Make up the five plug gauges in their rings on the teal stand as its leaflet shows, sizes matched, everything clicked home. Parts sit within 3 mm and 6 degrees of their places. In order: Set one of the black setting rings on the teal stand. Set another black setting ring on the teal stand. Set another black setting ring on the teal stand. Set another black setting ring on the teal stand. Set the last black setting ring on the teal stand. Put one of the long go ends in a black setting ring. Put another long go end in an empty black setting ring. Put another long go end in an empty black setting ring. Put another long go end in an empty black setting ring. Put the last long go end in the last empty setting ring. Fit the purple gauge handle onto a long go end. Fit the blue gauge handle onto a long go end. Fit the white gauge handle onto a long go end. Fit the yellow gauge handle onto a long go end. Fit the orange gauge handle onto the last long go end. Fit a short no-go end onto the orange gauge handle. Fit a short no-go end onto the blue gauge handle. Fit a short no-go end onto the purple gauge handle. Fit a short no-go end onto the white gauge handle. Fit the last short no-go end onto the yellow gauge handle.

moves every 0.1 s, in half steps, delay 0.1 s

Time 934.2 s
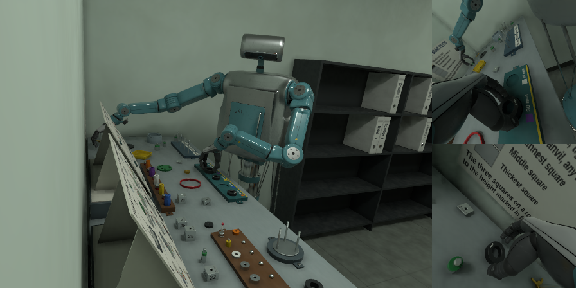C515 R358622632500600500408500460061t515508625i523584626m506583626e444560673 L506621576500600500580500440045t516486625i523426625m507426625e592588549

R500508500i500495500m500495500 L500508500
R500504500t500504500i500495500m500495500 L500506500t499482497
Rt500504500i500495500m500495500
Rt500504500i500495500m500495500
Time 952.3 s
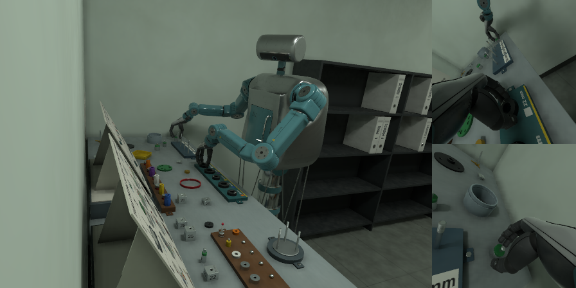C515 R447621717500600500407500536035t515520624i524570625m507571625e542568716 L498622596500600500562500421037t515481624i524431625m506429625e560584523

Rt500505500i500495500m500495500
Rt500505500i500495500m500495500
Rt500505500i500495500m500495500
Rt500505500i500497500m500495500
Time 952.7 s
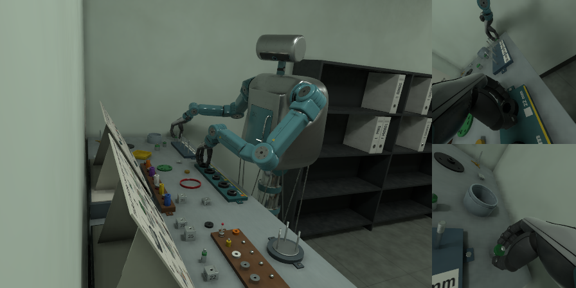C515 R447621717500600500407500536024t515525625i524564625m507564625e542568716 L498622596500600500562500421037t515481624i524431625m506429625e560584523

Rt500501500i500501500m500497500
Rt500507498i499497499m500498498
Rt501513496i498493498m499495497
Rt501515496i498492498m499494497
hold
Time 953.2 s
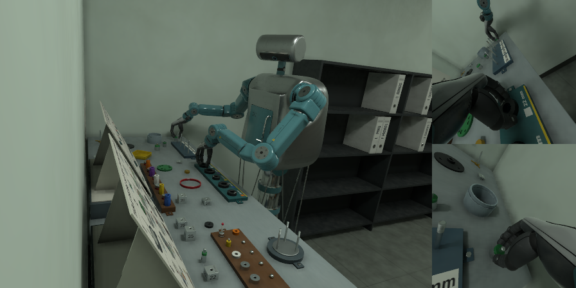C515 R447621717500600500407500536019t515529624i524563625m506562625e542568716 L498622596500600500562500421037t515481624i524431625m506429625e560584523

R500498500t501515496i499491497m500493497 L500506500t500486498i499506499m500506499
R500482500 L500504500t500495500i500502500m500502500
R499460498m500492497 Lt500501500i500499500m500499500
R500434493t502516495 L502502499t500501500i500499500m500499500
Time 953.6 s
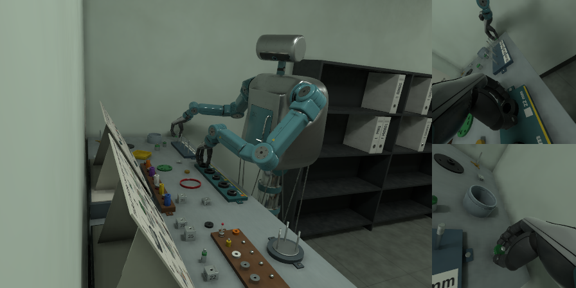C515 R447618717500600500407500536018t514529624i524562625m506561625e543567716 L498622596500600500562500421038t515482625i524430625m506429625e560584524

R503416486500496500500t502517495 L501498497t500502500i500498500m500498500
R505410474500492500500 L501482497t500502500i500497500m500497500
R507416461500488500500 L501462497t500505500i500493500m500493500
R508428448500484500500 L498446492500498500500t500507500i500489500m500490500
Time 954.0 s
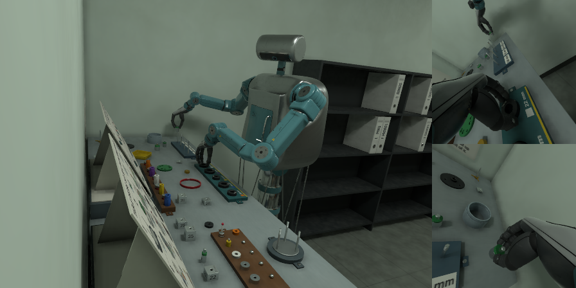C515 R448601712500600500405500533018t515529624i524562625m506561625e542563719 L498619595500600500562500421044t515485625i524427625m506426625e559584523

R510442440500480500500e492478510 L495438484500496500500t500505500
R514458431500478500500e494480509 L491436470500494500500t500502500
R517470424499474498500 L489440460500490500500
R520480413499470498500 L486446446500486500500
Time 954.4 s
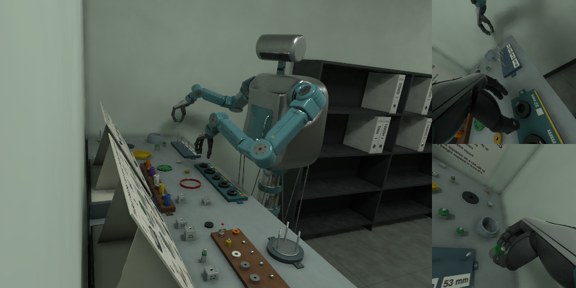C515 R451590699500600500402499518018t515529624i524562625m506561625e541559721 L497606591500600500565500424058t515490625i524417625m506417625e557580520

R522488405500468500500 L483452433500484500500
R525494398500466500500 L481460423499484498500
R527498395499466498500 L480468416499482498500
R531500392499464498500e469478503 L474476408500480500500
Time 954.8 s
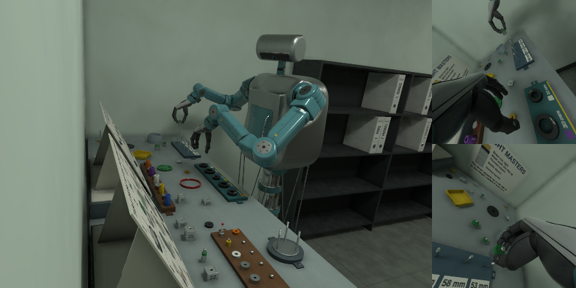C515 R456587678500600501400500494018t515529624i524562625m506561625e538557721 L493596576500600500573500432059t515490625i524417625m506417625e556576513

R530500391498464501500e462470502 L472482400500480500500
R531498390498464501500 L473486397500480500500
R533498393497464499500 L473490395500480500500
R535500397497464499500e441468484 L473496395498480501500
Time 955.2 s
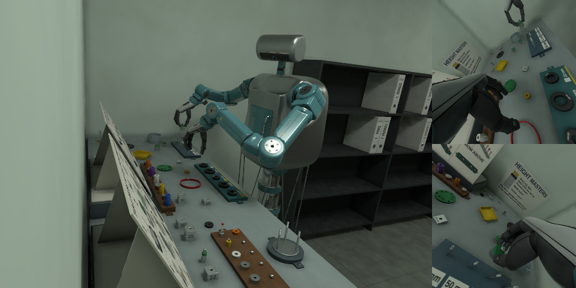C515 R463587655500600501405500467018t515529624i524562625m506561625e530551722 L488593555500600501583500444059t515490625i524417625m506417625e560572503

R536500401499466498500e448516468 L473498397498480501500
R536498398497466499500e452560447 L473500397500480500500
R538498393498464501500 L473502395499480498500
R542498392500464500500 L475502401500484500500
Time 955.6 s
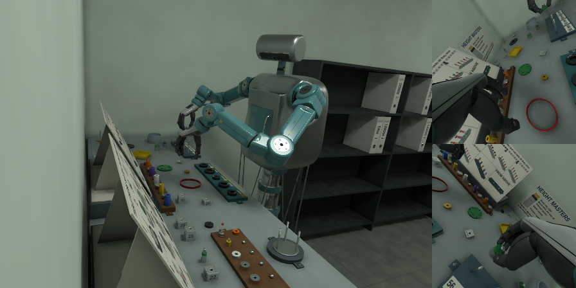C515 R471588633500600500417500445018t515529624i524562625m506561625e518553715 L482592532500600500590500457059t515490625i524417625m506417625e565569495

R543498394500464500500 L478498413498490501500
R545498398497464499500 L484500435498494501500
R546498399497464499500 L489500460
R546500399500464500500 L496500482
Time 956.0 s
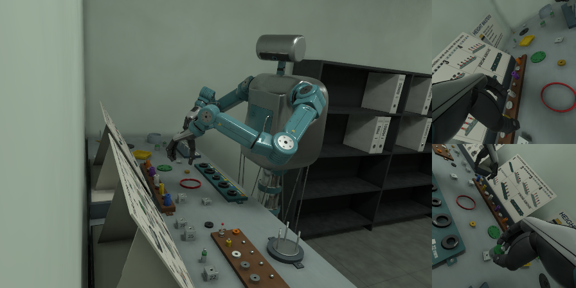C515 R480587610500600500435500424018t515529624i524562625m506561625e508566697 L477592515500600500593500463059t515490625i524417625m506417625e566565492

R549500400500464500500 L499500494
R552498401499464498500
R553498402497464499500
R553500402498464501500
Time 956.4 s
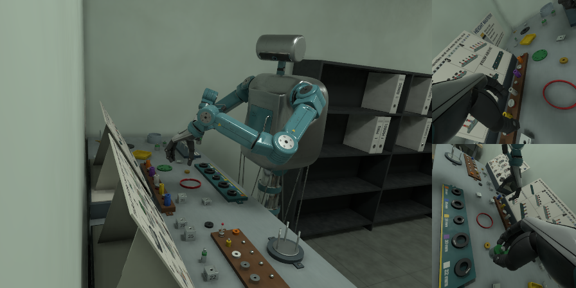C515 R491587589500600501457501410018t515529624i524562625m506561625e501573677 L477592514500600500593500463059t515490625i524417625m506417625e566565491

R553500402500464500500
R556498403500466500500
R559498405497466499500
R560504407497464499500
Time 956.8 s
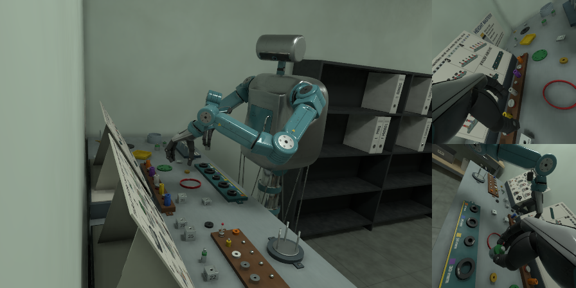C515 R503588568500600501482501402018t515529624i524562625m506561625e498575656 L477592514500600500593500463059t515490625i524417625m506417625e566565491

R559510408499466498500
R554516416500472500500
R548526429498478501500t503517495i498491497
R540538443497484499500
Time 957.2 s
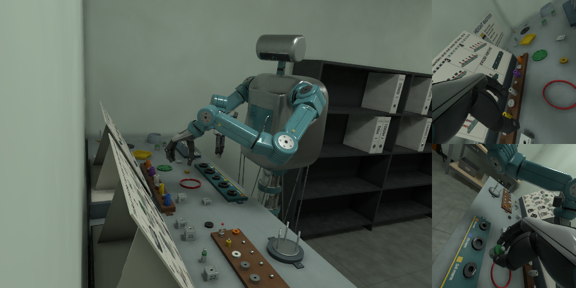C515 R515590549500600501505501400018t515529624i524562625m506561625e500574637 L477592514500600500593500463059t515490625i524417625m506417625e566565491

R533548454499488498500
R526558466499492498500
R518566475497494499500
R509558488
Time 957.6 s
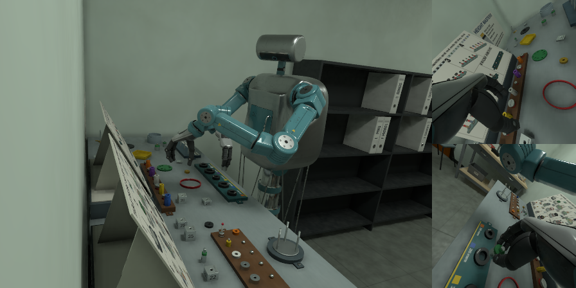C515 R522602540500600501514501401018t515529624i524562625m506561625e505576630 L477592514500600500593500463059t515490625i524417625m506417625e566565491

R504538495
R502520499
hold
hold
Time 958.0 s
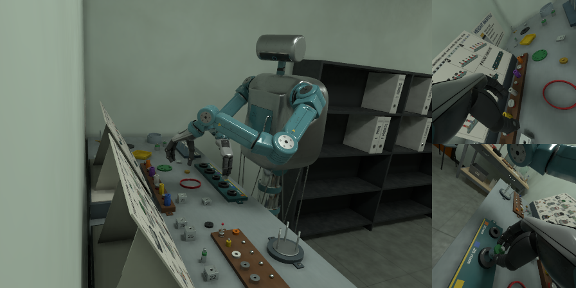C515 R523609538500600500515500401018t515529624i524562625m506561625e508579631 L477592514500600500593500463059t515490625i524417625m506417625e566565491

hold
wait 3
R500512500
R500524500
R499526503
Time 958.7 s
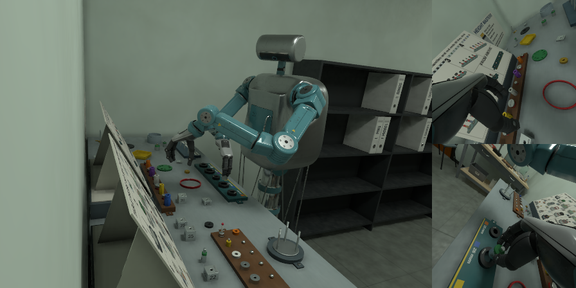C515 R523610538500600500515500401018t515529624i524562625m506561625e508579631 L477592514500600500593500463059t515490625i524417625m506417625e566565491

R498520501
R500516500
R500512500
R500506500
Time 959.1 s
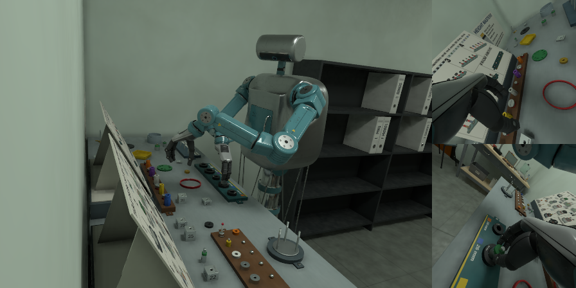C515 R522615539500600500515500401018t515529624i524562625m506561625e509581632 L477592514500600500593500463059t515490625i524417625m506417625e566565491

hold
hold
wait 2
R500506500
R500512500
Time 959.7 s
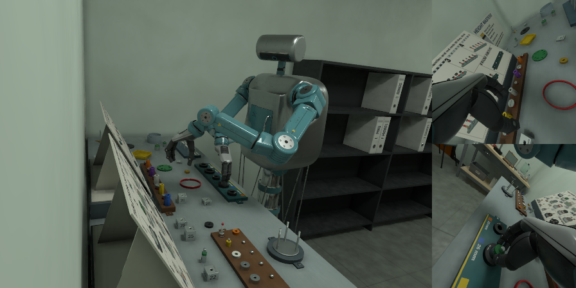C515 R522616538500600500515500401018t515529624i524562625m506561625e510581632 L477592514500600500593500463059t515490625i524417625m506417625e566565491

R501514502
R500510500
R500508500
hold
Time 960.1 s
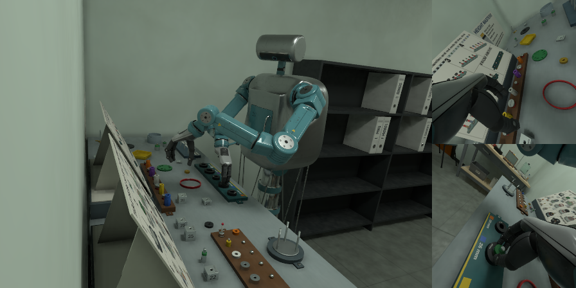C515 R522618539500600500515500401018t515529624i524562625m506561625e510582633 L477592514500600500593500463059t515490625i524417625m506417625e566565491

Rt501517495
R500504500
hold
hold
hold
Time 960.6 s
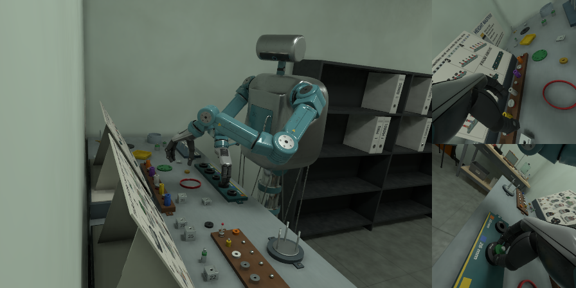C515 R523619538500600500515500401019t515528624i524563626m506561625e510582633 L477592514500600500593500463059t515490625i524417625m506417625e566565491

R500502500t501508498i499495499m500497499
Rt500501500i500500501m500499500
R500500500t500499500i500501500m500501500
R500496500t500499500i500502500m500502500
R500480500t500498500i500502499m500502500
R500458500500502500500t500498500i500503500m500503500
R498432501500508500500t500492500i500508500m500510500
R498412501500516500500t501488500i500513500m500515500
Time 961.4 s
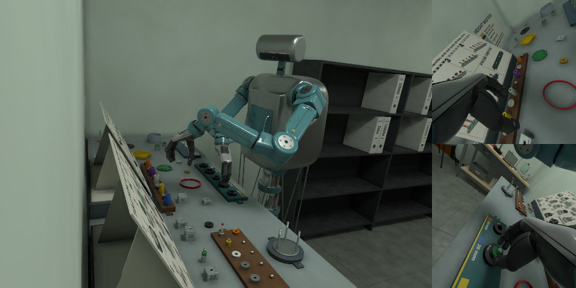C515 R522614539500600500514500401024t514526624i524565625m506564625e509581632 L477592514500600500593500463059t515490625i524417625m506417625e566565491

R495412503501520502500t501488500i500513500m500514500
R494428506503520501500i500509500
R489454509502514499500t500497500
R486478511
